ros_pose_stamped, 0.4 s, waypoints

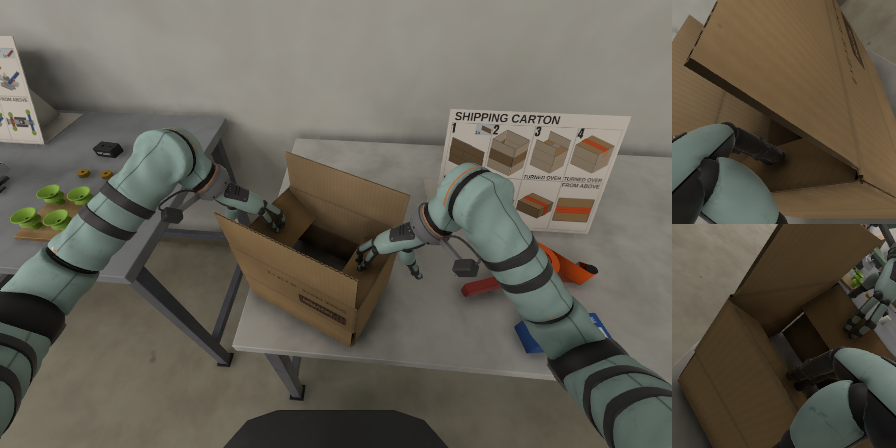R 386 -96 174, -5 -8 -100, 24 97 -9, 81, tips 13 -11 103, 17 92 103, 3 93 105. L 484 166 173, 5 8 -100, -10 99 7, 81, tips 13 11 103, 17 -86 105, 5 -93 104. Base. Head 0 45. Camera 121 1 620, 64 0 -77, 0 -100 0
right_pose: {position: {x: 0.3859, y: -0.0957, z: 0.1744}, orientation: {x: -0.121, y: -0.991, z: 0.044, w: 0.021}}
right_gripper: {position: 0.0806}
right_thumb: {thumb_x: 0.0132, thumb_y: -0.0109, thumb_z: 0.1029}
right_index: {index_x: 0.0172, index_y: 0.0917, index_z: 0.1031}
right_middle: {middle_x: 0.0031, middle_y: 0.0927, middle_z: 0.1051}
left_pose: {position: {x: 0.4839, y: 0.1661, z: 0.1726}, orientation: {x: -0.047, y: 0.998, z: 0.036, w: 0.028}}
left_gripper: {position: 0.0806}
left_thumb: {thumb_x: 0.0130, thumb_y: 0.0106, thumb_z: 0.1032}
left_index: {index_x: 0.0174, index_y: -0.0860, index_z: 0.1052}
left_middle: {middle_x: 0.0046, middle_y: -0.0933, middle_z: 0.1042}
base: {forward: 0.0000, left: 0.0000, turn_left: 0.000}
head: {pan: -0.001, tilt: 0.781}

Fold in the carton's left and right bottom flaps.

right_pose: {position: {x: 0.3772, y: -0.1116, z: 0.1775}, orientation: {x: -0.117, y: -0.975, z: 0.173, w: 0.070}}
right_gripper: {position: 0.0751}
right_thumb: {thumb_x: 0.0131, thumb_y: -0.0103, thumb_z: 0.1036}
right_index: {index_x: 0.0181, index_y: 0.0878, index_z: 0.1050}
right_middle: {middle_x: 0.0041, middle_y: 0.0891, middle_z: 0.1056}
left_pose: {position: {x: 0.4942, y: 0.1829, z: 0.1726}, orientation: {x: -0.044, y: 0.981, z: 0.160, w: 0.099}}
left_gripper: {position: 0.0757}
left_thumb: {thumb_x: 0.0131, thumb_y: 0.0108, thumb_z: 0.1036}
left_index: {index_x: 0.0181, index_y: -0.0895, index_z: 0.1043}
left_middle: {middle_x: 0.0027, middle_y: -0.0867, middle_z: 0.1059}
base: {forward: 0.0000, left: 0.0001, turn_left: 0.000}
